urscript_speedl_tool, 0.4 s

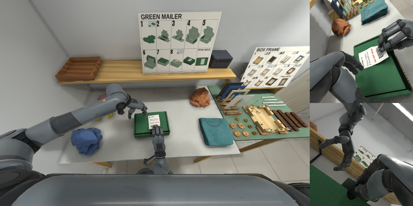R 0 616 265, -8 26 96, -2 -96 26, 0, tips 17 41 123, 24 51 125, 6 53 125, -13 49 118. L -112 568 331, -14 98 -12, -90 -18 -39, 75, tips 17 -1 124, 28 -92 125, 6 -92 124, -17 -92 121. Base. Head 0 53. Camera 714, 0 80 60, 100 0 0

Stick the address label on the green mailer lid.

speedl(in_tool([0.000, 0.044, 0.002, 0.00, 0.00, 0.00]), a=5) # right
rq_move(254) # right
set_thumb([-0.016, -0.068, 0.028]) # right
set_index([0.005, 0.057, 0.023]) # right
set_middle([0.000, 0.029, 0.013]) # right
set_ring([0.000, 0.008, 0.000]) # right
speedl(in_tool([0.066, -0.147, 0.065, 0.00, 0.00, -0.06]), a=5) # left
rq_move(57) # left
set_thumb([0.000, 0.000, 0.000]) # left
set_index([0.000, 0.000, 0.000]) # left
set_middle([0.000, 0.000, 0.000]) # left
set_ring([0.000, 0.000, 0.000]) # left
set_base([0.000, 0.000, 0.000])
set_head([0.00, 0.00])
